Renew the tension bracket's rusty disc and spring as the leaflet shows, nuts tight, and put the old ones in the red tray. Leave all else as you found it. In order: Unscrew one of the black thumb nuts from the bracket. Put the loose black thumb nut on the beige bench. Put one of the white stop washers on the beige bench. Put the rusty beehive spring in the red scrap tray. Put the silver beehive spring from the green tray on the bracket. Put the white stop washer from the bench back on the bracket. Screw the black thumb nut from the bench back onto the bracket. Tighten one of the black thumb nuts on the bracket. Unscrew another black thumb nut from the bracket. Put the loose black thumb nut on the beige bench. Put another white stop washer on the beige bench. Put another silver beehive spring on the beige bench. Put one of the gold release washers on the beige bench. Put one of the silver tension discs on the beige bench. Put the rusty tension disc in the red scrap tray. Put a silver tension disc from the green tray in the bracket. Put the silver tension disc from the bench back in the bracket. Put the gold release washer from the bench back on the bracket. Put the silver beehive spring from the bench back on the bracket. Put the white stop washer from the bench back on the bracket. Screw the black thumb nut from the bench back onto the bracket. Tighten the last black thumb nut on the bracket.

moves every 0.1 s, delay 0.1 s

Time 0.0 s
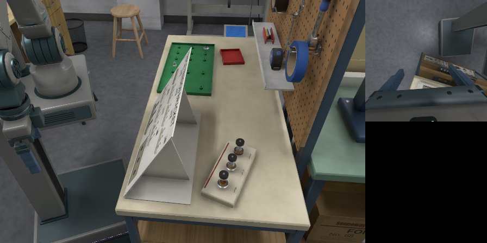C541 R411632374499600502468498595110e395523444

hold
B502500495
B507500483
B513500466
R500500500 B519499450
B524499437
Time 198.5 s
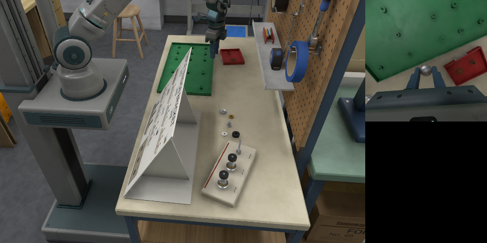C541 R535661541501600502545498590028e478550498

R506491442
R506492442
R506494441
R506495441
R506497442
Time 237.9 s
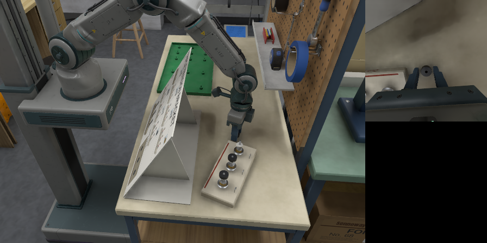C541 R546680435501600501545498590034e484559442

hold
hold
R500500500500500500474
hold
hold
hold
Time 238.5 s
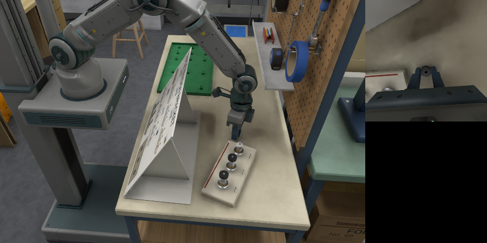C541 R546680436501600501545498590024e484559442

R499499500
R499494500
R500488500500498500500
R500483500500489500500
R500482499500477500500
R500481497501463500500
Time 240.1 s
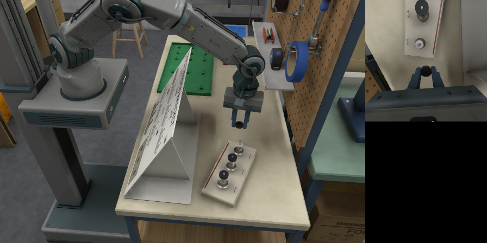C541 R545659426498600500401498515024e469556422

R499489485500445500500
R499491484501445500500
R499492483501445500500
R499493482500445500500e490514480
R498494482500448500500e491514481
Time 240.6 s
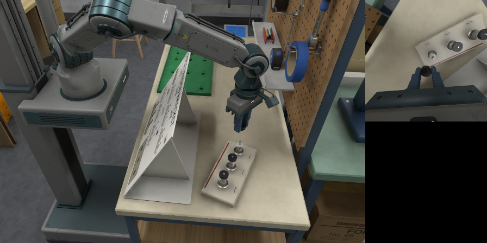C541 R544654417499600499433498426024e464561412

R499498485500459500500e493513485
R499501489500472500500
R500502495500486500500
hold
hold
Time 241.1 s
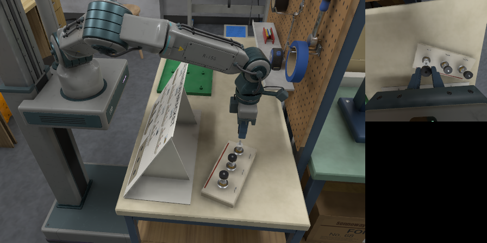C541 R544653410500600498490498401024e461567405

hold
R499507501
R499514501
R500516500
R500513500
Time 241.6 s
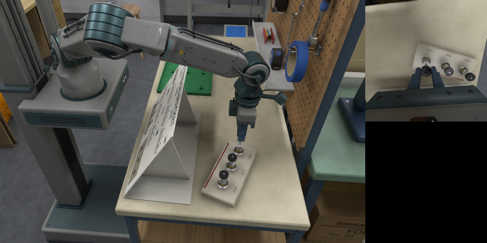C541 R544657410500600498490498401024e461568405

R500510500
R500507500
R500504500
hold
hold
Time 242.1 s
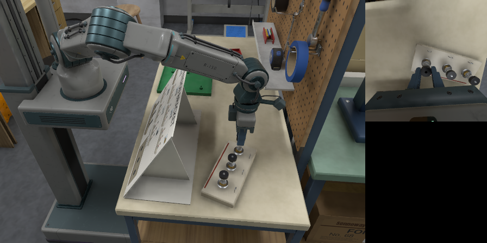C541 R544660410500600498490498401024e462570405

hold
R500503500500497499500
R500506500500495500500
R501508500500494500500
R501507500500495500500
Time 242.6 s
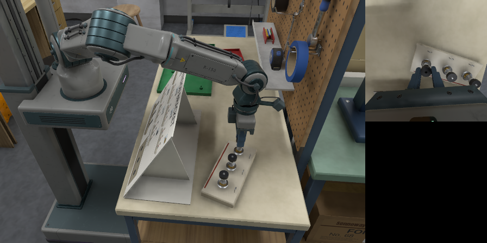C541 R544662410500600498494498400024e462571404

hold
hold
R501503500500523500500
R501503500500546500500
R501503500500558500500e505489511
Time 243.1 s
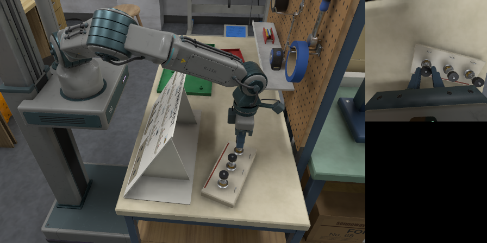C541 R543663410500600498477498403024e463571404

R501503499500559500500
R501503499500559500500
R500503499500559500500
R500503499499559500500e506490514
R500503499499560500500
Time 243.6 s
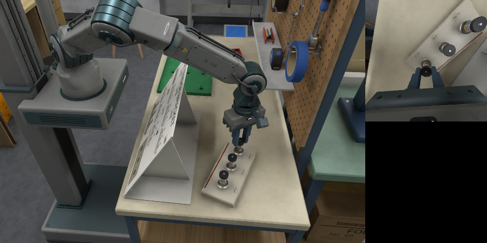C541 R543663411499600500405499470024e466564411

R500503499500560500500
R499503499500559500500
R499503499500559500500
R499503499500560501500
R498503499500560501500
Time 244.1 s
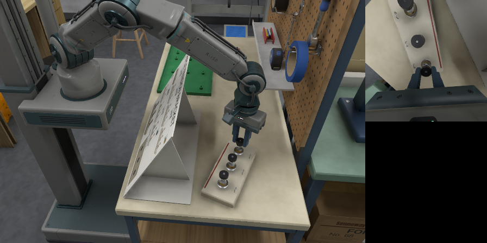C541 R544663411499600501434498575024e470558421

R498503499500559500500
R498504499500559501500e507495514
R498504499500560501500
R498504500500560501500
R498503500500559501500
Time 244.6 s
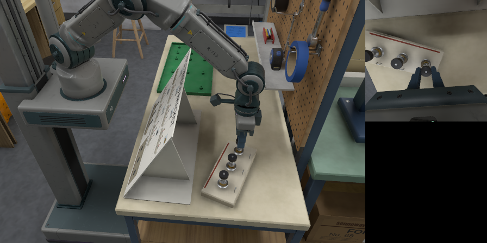C541 R545663411501600502522498598024e473556428

R498503500501559500500
R498503500501559500500
R498503500500560501500
R498503501500560500500
R498503501500559500500e508501515
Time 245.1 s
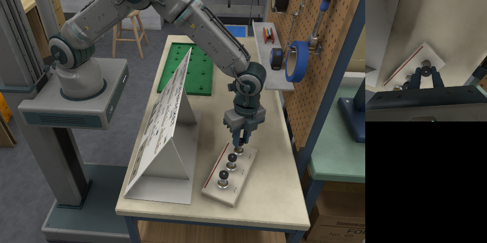C541 R545663410502600501595498530024e477554437

R499503501501559501500
R499503501501559500500
R499503501500560500500
R499503501500560501500
R500503501500559500500
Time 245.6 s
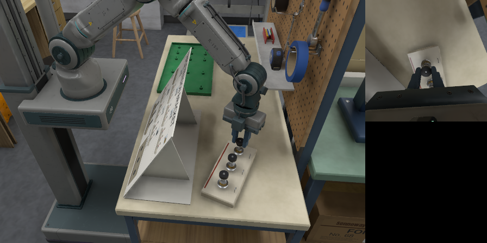C541 R544663410502600499574498433024e481554446

R500504500500559500500
R500504500500559500500
R501504500500560500500e509506515
R501504500500556500500
R501504500500536500500
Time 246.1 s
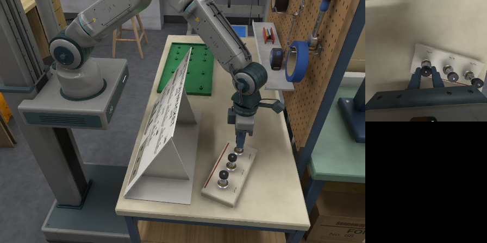C541 R543663410500600498479498402024e486556455

R501504500500515500500
hold
hold
R501504499500500500515
R501504499500500500510
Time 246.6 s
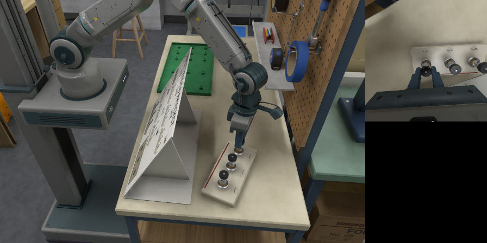C541 R543663410500600498459498409033e487557458

hold
hold
R499499501500496500500
R500499500500477500500
R500499500500457500500
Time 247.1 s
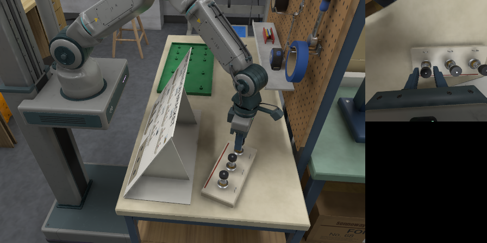C541 R544664410499600498463498407034e487557457

R500499499500445500500
R500500500500442500500
R500500500501441500500
R500500500501442500500
R500499500500442500500
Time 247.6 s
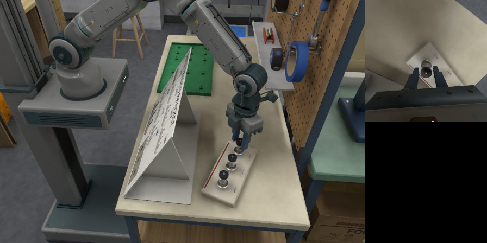C541 R544664410501600499557498418034e483555450

R500499500500442500500e490497480
R499500500500441500500
R500500499500442500500
R500500501500442500500
R500499501500442500500
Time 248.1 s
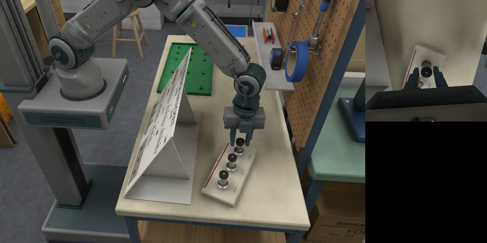C541 R544664410502600500600498508034e479554441

R499500500501441500500
R500500500501441500500
R500500500500442500500
R500499500500442500500
R500500500500442500500e491506480
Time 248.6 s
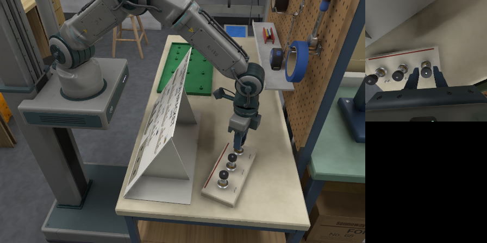C541 R544664411501600502543498590034e475554432

R500500499500442500500
R500500500500442500500
R500499500500442500500
R500500500500441500500
R499500500500441500500
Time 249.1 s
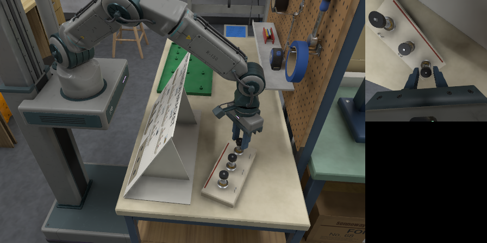C541 R544664411499600501443498582034e471557423

R500500500500442500500
R500500501500442500500e492511482
R500500500500442500500
R499500500500442500500
R500500500500442500500
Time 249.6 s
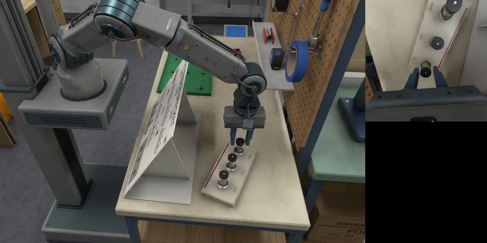C541 R543663411498600499402498482034e466563413

R500500501500441500500
R501500500500441500500
R500500500500442500500e494514484
R500500500501442500500
R499500499501446500500
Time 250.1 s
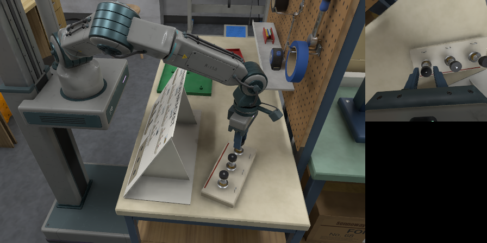C541 R544663410499600498467498406034e463570405

R500500500500466500500
R500500501500487500500
R500500500500498500500
hold
R500500500500500500475
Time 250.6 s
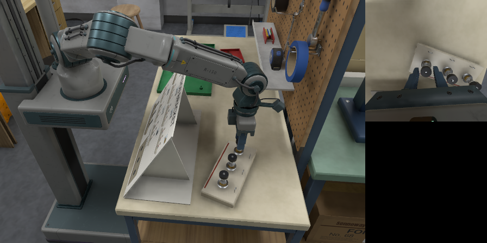C541 R544663410500600498497498400034e463572404

hold
hold
hold
R500500500500504500500
R500500500500523500500
R500500500500545500500
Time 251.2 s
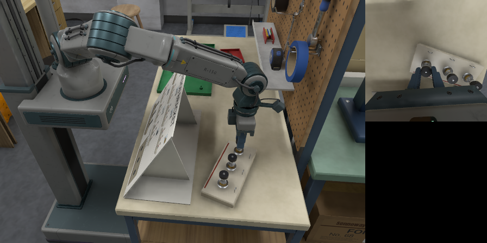C541 R544663410500600498492498400024e463571404

R500500500500556500500e504489511
R500500500500558500500
R500500500500559500500
R500500499500559500500
R500500499500558500500
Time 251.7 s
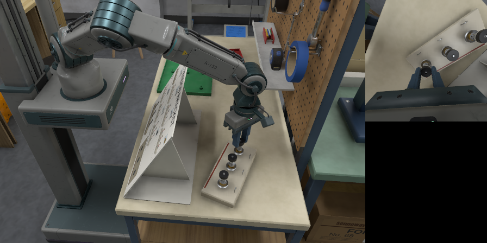C541 R543663411499600499407498462024e466564411

R499500499500558500500e506490513
R499500499500559500500
R499500499500559500500
R499500499500559500500
R499500499500558501500
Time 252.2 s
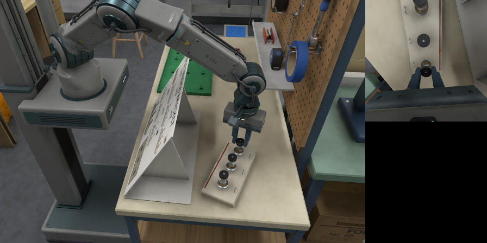C541 R544663411499600501421498561024e469559419

R499500500500558501500e507493516
R499500500500558501500
R498500500500559501500
R498500500500559501500
R498500500500558501500
